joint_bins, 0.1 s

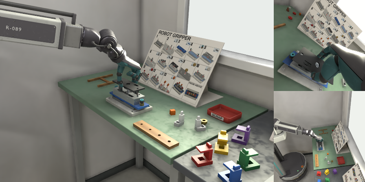R joints 36 77 40 17 -44 -25, 572 -311 105, 0 3 -100, 95 -32 -1, 52, tips 16 12 123, 24 79 123, 7 79 123, -8 29 65, -17 31 56. Torso joints 708. Base. Camera -331 -993 529, 76 53 -38, 58 -82 0

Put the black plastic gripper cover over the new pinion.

128 128 128 128 128 128 101 128 128 128 128 128 128 128 128 128 128 128 128 128 128 128 128 128 128 128
